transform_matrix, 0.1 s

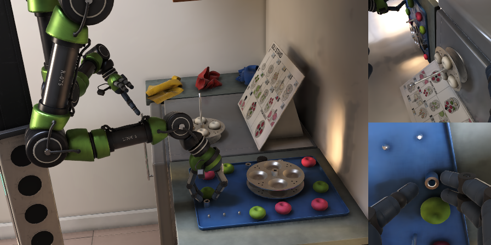R 334 -287 895, 0 0 -100, -84 54 0, 24, tips 0 -21 145, 12 20 146, -12 20 146. L 345 298 986, 18 -92 -35, 30 39 -87, 126, tips 0 75 145, 12 -74 147, -12 -74 147. Base. Camera -230 -1378 1704, 38 82 -42, 89 -45 -7
right matrix: -0.536 -0.844 0.000 0.334 -0.844 0.536 0.000 -0.287 0.000 0.000 -1.000 0.895; gripper: 0.024; thumb: 0.000 -0.021 0.145; index: 0.012 0.020 0.146; middle: -0.012 0.020 0.146
left matrix: -0.937 0.300 0.179 0.345 -0.051 0.390 -0.919 0.298 -0.346 -0.871 -0.350 0.986; gripper: 0.126; thumb: 0.000 0.075 0.145; index: 0.012 -0.074 0.147; middle: -0.012 -0.074 0.147
base: 0.000 0.000 0.000

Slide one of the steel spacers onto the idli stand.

right matrix: -0.536 -0.844 0.000 0.335 -0.844 0.536 -0.001 -0.285 0.000 0.000 -1.000 0.890; thumb: 0.000 -0.022 0.145
left matrix: -0.937 0.301 0.180 0.345 -0.051 0.390 -0.920 0.298 -0.347 -0.870 -0.350 0.986
